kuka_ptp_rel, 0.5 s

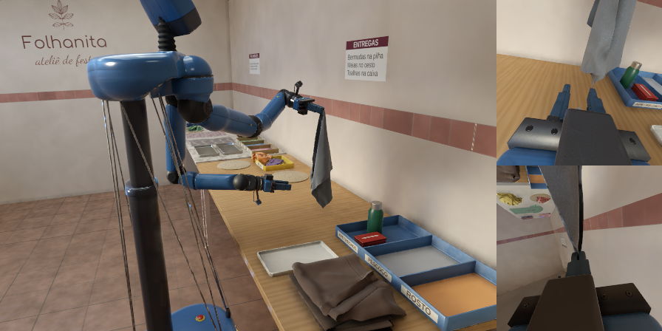R joints -39 64 49 -85 -109 -111, 671 -6 514, 39 -90 -21, 92 40 1, 2. L joints -32 -13 105 -64 -28 65, 530 44 163, 98 -12 -18, -12 -99 0, 35. Torso joints 727. Base. Camera -116 -1397 720, 29 92 -28, 95 -31 -4

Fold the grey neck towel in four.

R: GRIP(0.3)
L: PTP_REL {A1 -8.89, A2 5.46, A3 -3.38, A4 -5.61, A5 -17.11, A6 6.80}
